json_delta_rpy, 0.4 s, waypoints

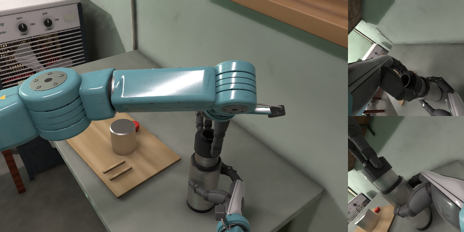R 622 47 104, 1 98 -17, 100 -1 1, 64, tips 15 9 124, 21 88 126, 5 88 125. L 626 55 214, -2 1 -100, -50 -87 1, 53, tips 16 -10 125, 21 -78 125, 5 -78 126. Camera 217 -274 673, 54 58 -61, 75 -65 4

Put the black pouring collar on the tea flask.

{"right": {"position": {"x": -0.8, "y": 0.1, "z": -0.3}, "rotation": {"roll": 0.0, "pitch": 0.5, "yaw": 0.5}, "grip": 0.52, "thumb": {"thumb_x": 2.6, "thumb_y": 36.9, "thumb_z": -8.0}, "index": {"index_x": -1.3, "index_y": -24.5, "index_z": -2.8}, "middle": {"middle_x": -0.3, "middle_y": -15.5, "middle_z": -2.9}}, "left": {"position": {"x": 0.0, "y": 0.0, "z": -8.0}, "grip": 0.40, "thumb": {"thumb_x": 1.3, "thumb_y": -28.9, "thumb_z": -4.5}, "index": {"index_x": -1.2, "index_y": 17.8, "index_z": -3.1}, "middle": {"middle_x": 0.3, "middle_y": 11.9, "middle_z": -3.0}}}
